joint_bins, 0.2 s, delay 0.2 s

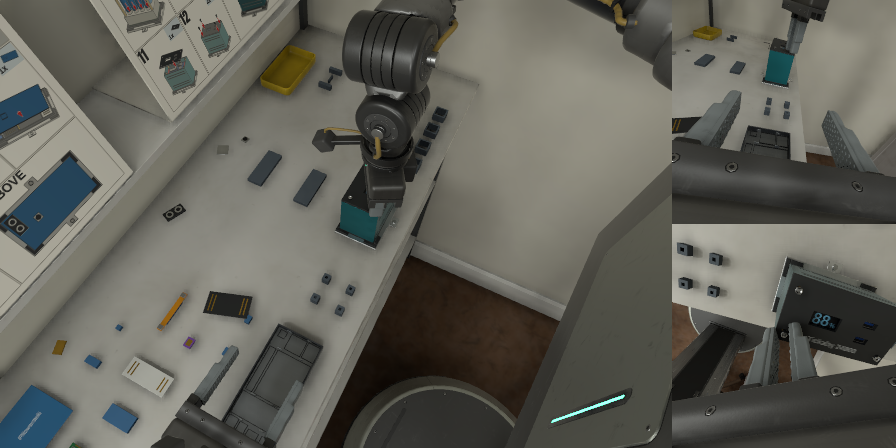R joints 84 27 -98 125 -84 -11 -30, 401 -174 967, 0 1 -100, 60 -80 -1, 12. L joints 52 60 -104 114 7 25 -135, 382 135 983, 12 -98 -14, -99 -12 0, 84. Torso joints 836. Base. Camera 239 205 1585, 27 -43 -86, -83 -56 2

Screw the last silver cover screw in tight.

128 128 128 128 128 128 128 25 128 128 128 128 128 128 128 194 128 128 128 128
